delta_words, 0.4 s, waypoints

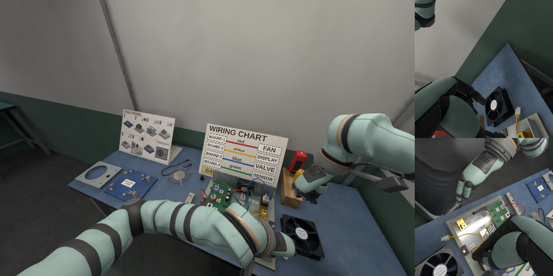R 275 344 207, 45 89 -5, -89 45 9, 0, tips 6 40 102, 15 35 103, 5 36 62. L 165 434 129, 10 97 22, -100 10 2, 34, tips 13 -7 104, 13 -71 106, 5 -36 62. Base. Camera 644, 0 57 83, 100 0 0

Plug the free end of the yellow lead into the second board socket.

R right 0t506496502i499507502m500500500 L right 41 down 42 away 11 tipnear 16 ccw 18 tipright 8 open 1t500500500m500500500 B500500500
